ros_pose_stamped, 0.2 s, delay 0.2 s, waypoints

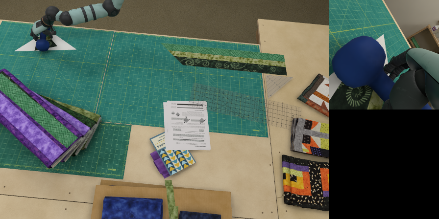R 203 -562 27, -24 -8 -97, 30 -96 0, 64, tips 15 7 125, 24 86 126, 5 87 125, -14 86 122, -36 86 109. Base. Camera 1276 208 1296, -47 -1 -88, -9 99 4
pose: {position: {x: 0.2028, y: -0.5621, z: 0.0267}, orientation: {x: 0.981, y: 0.148, z: -0.124, w: 0.020}}
gripper: {position: 0.0640}
thumb: {thumb_x: 0.0149, thumb_y: 0.0072, thumb_z: 0.1246}
index: {index_x: 0.0240, index_y: 0.0858, index_z: 0.1257}
middle: {middle_x: 0.0050, middle_y: 0.0866, middle_z: 0.1255}
ring: {ring_x: -0.0143, ring_y: 0.0862, ring_z: 0.1219}
little: {little_x: -0.0363, little_y: 0.0862, little_z: 0.1093}
base: {forward: 0.0000, left: 0.0000, turn_left: 0.000}

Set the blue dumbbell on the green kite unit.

pose: {position: {x: 0.2026, y: -0.5601, z: 0.0267}, orientation: {x: 0.982, y: 0.145, z: -0.119, w: 0.020}}
thumb: {thumb_x: 0.0151, thumb_y: 0.0067, thumb_z: 0.1250}
index: {index_x: 0.0244, index_y: 0.0860, index_z: 0.1258}
middle: {middle_x: 0.0050, middle_y: 0.0862, middle_z: 0.1255}
ring: {ring_x: -0.0143, ring_y: 0.0864, ring_z: 0.1219}
little: {little_x: -0.0359, little_y: 0.0864, little_z: 0.1093}
base: {forward: -0.0001, left: -0.0001, turn_left: 0.000}
